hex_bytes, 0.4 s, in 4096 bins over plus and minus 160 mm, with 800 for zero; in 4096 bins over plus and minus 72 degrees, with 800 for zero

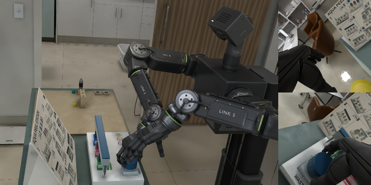R 49 747 1090, 0 100 1, -88 1 -47, 60, tips 13 3 105, 21 75 105, 5 76 105, -8 34 49, -19 34 44. L 78 547 834, 0 100 0, 98 0 22, 81, tips 13 10 103, 18 -89 104, 3 -90 105, -11 -90 102, -24 -88 86. Base. Camera 836, 4 39 92, 99 -11 0

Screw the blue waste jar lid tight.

7F17FD8068027FA3BE3047FE81080180080080080080080080180083480C7FA82D80B7FC7FE800800800000800800800800800800800800800800800800800800800800800800
